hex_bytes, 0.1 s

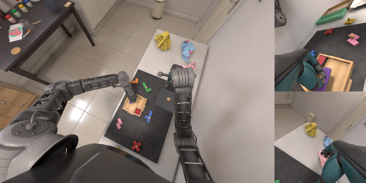R 201 513 260, 0 100 0, 41 0 91, 96, tips 15 -12 123, 21 106 124, 4 106 125, -13 107 122. L -50 738 174, 0 100 0, -53 0 85, 3, tips 14 -37 124, 23 -53 125, 5 -58 125, -10 -43 56. Camera 824, 0 95 31, 100 0 0

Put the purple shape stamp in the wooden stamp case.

80080080080080080000080080080080080080080080080080080080080B7FA81B8047F885AFFF800800800800800800800800800800800800
